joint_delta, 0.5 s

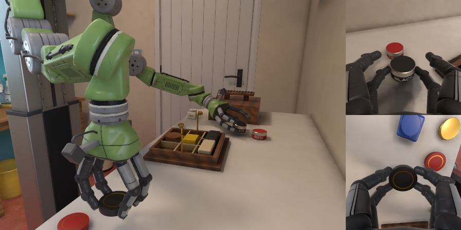R joints 28 12 51 35 138 121 -68, 532 -433 77, -1 0 -100, -100 2 1, 40, tips 19 -28 146, 18 28 146, -18 28 146, -18 -29 146. L joints 18 -9 52 30 89 -49 11, 666 220 49, 84 -40 -37, -43 -90 0, 86, tips 18 51 147, 18 -51 147, -18 -33 151, -18 31 151. Torso joints 847. Base. Camera 763 -740 333, -36 90 -26, 93 37 0

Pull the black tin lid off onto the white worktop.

R506527406501560393544485t500512497i500484495m500484495r500518495 L498505492499503505493499m500520496r500481496 B500500500
